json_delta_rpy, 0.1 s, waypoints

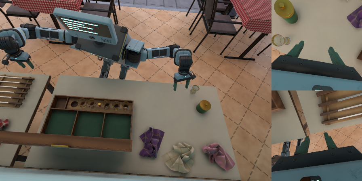R 492 -392 203, 0 0 -100, 29 -96 0, 50. L 228 660 165, 34 24 -91, 59 -81 1, 84. Base. Camera 855 486 1022, -49 -12 -86, -34 94 6

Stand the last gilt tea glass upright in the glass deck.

{"right": {"position": {"x": -0.2, "y": 0.1, "z": -0.5}, "rotation": {"roll": 0.4, "pitch": -0.2, "yaw": 0.0}}, "left": {"position": {"x": -59.4, "y": 77.5, "z": -3.1}, "rotation": {"roll": 0.6, "pitch": 0.1, "yaw": 9.7}, "grip": 0.74}, "base": {"forward": -0.1, "left": 0.1, "turn_left": 0.0}}
